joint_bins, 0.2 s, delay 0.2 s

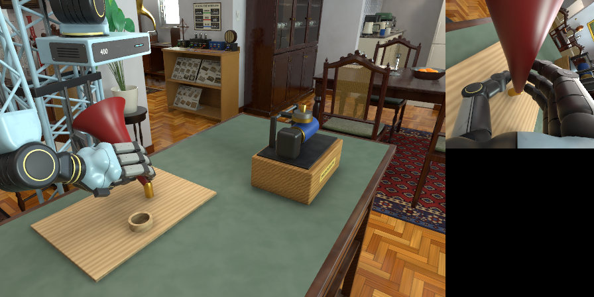R joints 72 68 14 97 26 70 -116, 442 -318 77, 19 87 -45, 75 16 64, 27, tips 0 -28 176, 30 23 179, 0 23 179, -30 20 179. Torso joints 679. Base. Camera 863 -894 446, -28 87 -41, 95 31 -1

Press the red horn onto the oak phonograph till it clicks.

128 128 128 128 128 128 128 15 128 143 122 128 118 124 128 118 125 128 118 124 128 128 128 128
